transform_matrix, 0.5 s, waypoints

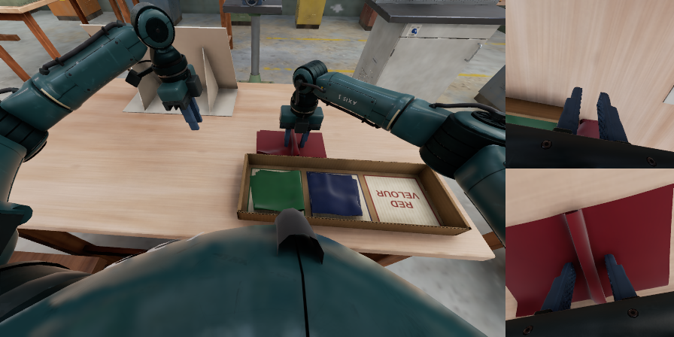R 556 -41 15, 0 0 -100, 10 -99 0, 39. L 475 230 123, 2 -13 -99, 100 8 0, 21. Base. Head 10 52. Camera 103 13 441, 61 11 -79, 17 -98 0
right matrix: 0.995 0.102 0.001 0.556 0.102 -0.995 0.001 -0.041 0.001 -0.001 -1.000 0.015; gripper: 0.039
left matrix: -0.083 0.996 0.015 0.475 0.988 0.084 -0.131 0.230 -0.132 0.004 -0.991 0.123; gripper: 0.021
base: 0.000 0.000 0.000
head: 0.175 0.907

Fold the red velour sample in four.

right matrix: 0.996 0.091 0.001 0.558 0.091 -0.996 0.000 -0.047 0.001 0.000 -1.000 0.015
left matrix: -0.083 0.996 0.015 0.474 0.988 0.084 -0.131 0.230 -0.132 0.004 -0.991 0.123
head: 0.173 0.907
